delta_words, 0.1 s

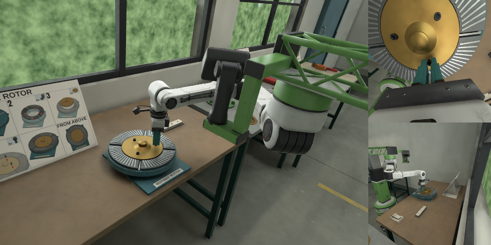R -41 609 902, 1 100 0, -11 0 99, 12. Base. Camera 700, 6 49 87, 99 -13 0

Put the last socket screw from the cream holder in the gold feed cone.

R down 4 close 5 B500500500
